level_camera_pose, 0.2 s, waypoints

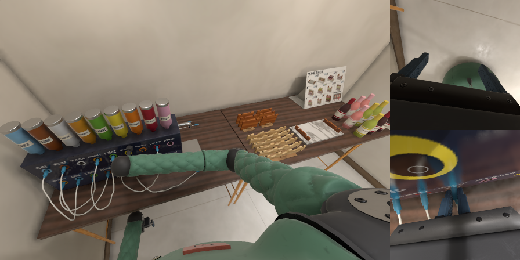R -323 726 411, -14 87 47, 96 0 29, 12. L -337 1181 217, 0 100 0, 96 0 28, 110. Base. Camera 1609, 0 72 69, 100 0 0
R419681353486587547596500529012 L416795304500600500596500528110 B500500500

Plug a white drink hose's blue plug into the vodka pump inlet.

R419682353487587547596499528026
